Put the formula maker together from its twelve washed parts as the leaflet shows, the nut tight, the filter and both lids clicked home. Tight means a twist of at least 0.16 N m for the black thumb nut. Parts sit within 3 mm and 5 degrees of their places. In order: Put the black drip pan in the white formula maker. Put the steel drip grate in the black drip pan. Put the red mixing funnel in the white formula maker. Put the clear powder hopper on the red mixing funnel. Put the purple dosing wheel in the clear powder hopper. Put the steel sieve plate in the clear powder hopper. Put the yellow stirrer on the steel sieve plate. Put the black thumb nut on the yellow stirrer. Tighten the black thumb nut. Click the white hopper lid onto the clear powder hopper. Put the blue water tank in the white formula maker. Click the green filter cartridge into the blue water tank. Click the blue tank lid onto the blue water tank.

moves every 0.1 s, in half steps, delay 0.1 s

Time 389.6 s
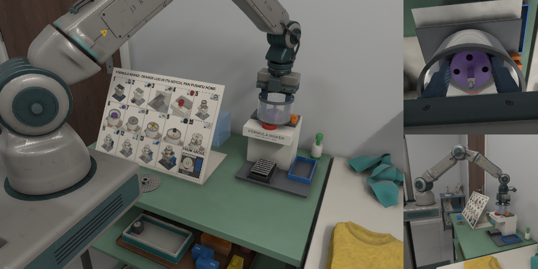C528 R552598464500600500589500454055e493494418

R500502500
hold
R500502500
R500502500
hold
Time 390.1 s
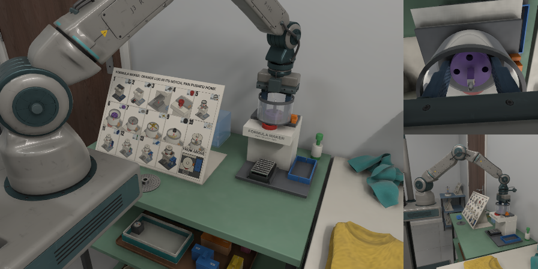C528 R552599464500600500589500454055e493494418

R500502500
R500502500
R500502500
R500504500
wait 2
R500500500
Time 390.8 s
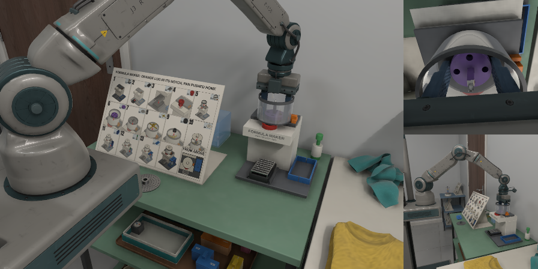C528 R552599464500600500589500454055e493495418

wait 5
R500500500500500500514
R500500500500500500504
hold
hold
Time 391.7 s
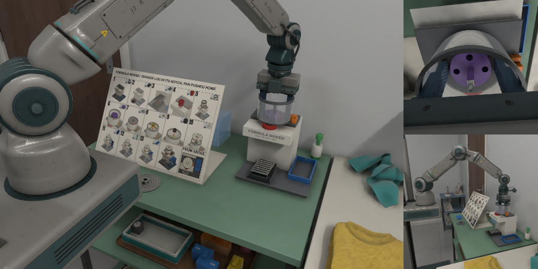C528 R552599464500600500589500454063e493495418

hold
hold
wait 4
R500480500
R500458500
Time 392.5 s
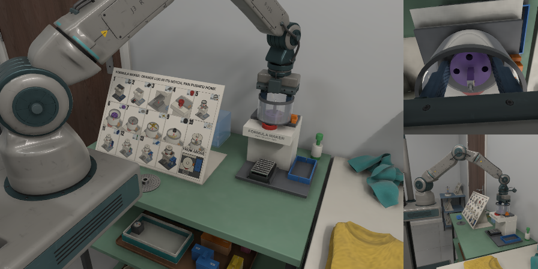C528 R552599464500600500589500454059e493495418

R500428500
R498414496500500500503
R487412484
R471424465500500500496
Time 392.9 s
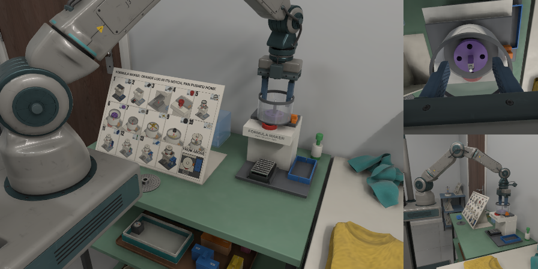C528 R552587464500600500589500454062e489489416

R455442446
R441462436498498501500
R434484435498498501496
R428502437
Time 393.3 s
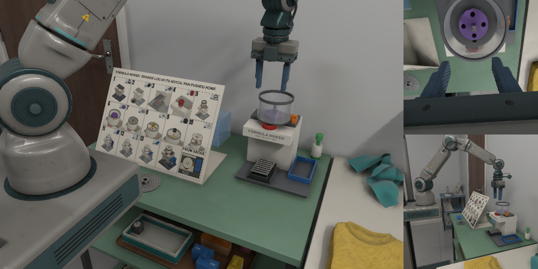C528 R544574455500600500589500455058e480476408

R426522446500500500496
R421538454
R421550463498500501496
R422556470
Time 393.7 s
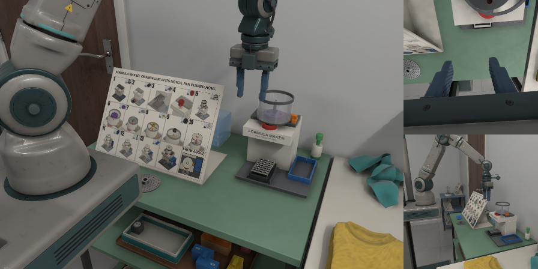C528 R529578443501600500589500455050e470468401

R423558476500500500496
R423556480
R419556487
R416558493
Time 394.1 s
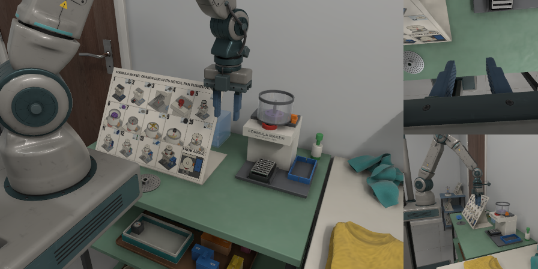C528 R513589438501600500589499455042e466465401

R414554498
R413548501
R413546505
R415548509
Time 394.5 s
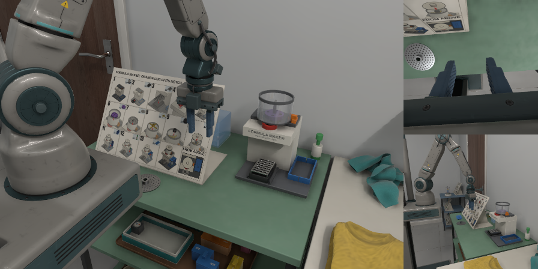C528 R495600437501600500589499455042e464466406

R417552513
R419554512
R420558511
R422562510
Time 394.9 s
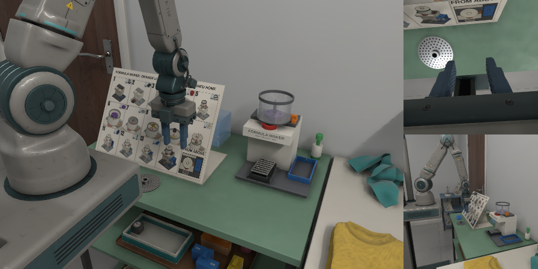C528 R478611440501600500589499455042e461469417

R429566511
R436570510
R446566509
R459560507
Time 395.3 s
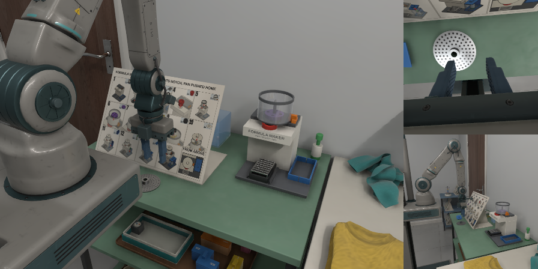C528 R463625442501600500589499455042e458479433

R470546506501500502500
R479532504
R489516501
hold
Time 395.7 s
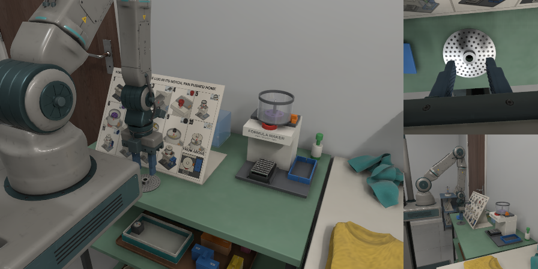C528 R457635443500600500589500455042e457488444

hold
R500500500
R500500500500500500496
R500506500
